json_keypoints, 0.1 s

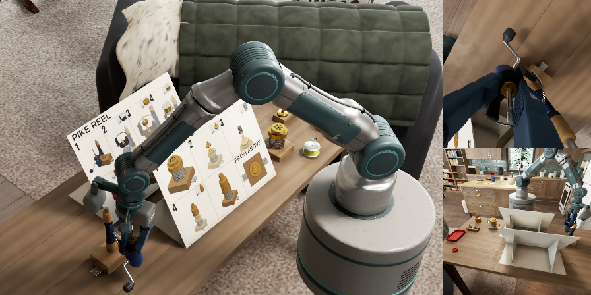R 389 514 145, 10 5 -99, 90 43 11, 24. Base. Camera -522 1134 1410, 52 -55 -66, -70 -71 3
{"arm": {"points": [377.1, 508.4, 264.2, 369.2, 504.7, 142.5, 408.5, 523.7, 147.3]}, "base": [0.0, 0.0, 0.000]}

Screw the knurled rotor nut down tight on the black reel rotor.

{"arm": {"points": [376.6, 508.1, 263.6, 360.4, 509.5, 141.1, 418.8, 504.6, 147.5]}}
